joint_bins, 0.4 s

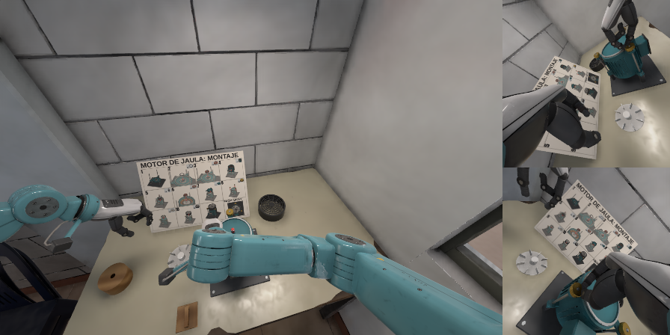R joints 52 -1 -78 109 11 -106 74, 366 90 954, 1 0 -100, 99 17 1, 0, tips 11 45 120, 17 53 123, 7 45 63. L joints 34 77 -41 113 87 -50 -20, 426 322 972, 0 0 -100, -69 73 0, 21, tips 15 -22 125, 15 -71 125, 6 -44 74. Torso joints 364. Base. Camera 136 -5 1431, 77 -3 -63, -4 -100 0

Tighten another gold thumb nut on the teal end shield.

128 129 129 129 128 129 128 52 128 112 131 126 143 132 127 127 135 129 127 128 128 126 126 130 56 128 128 128 128 128 128 128 128 128 128 128 128 128
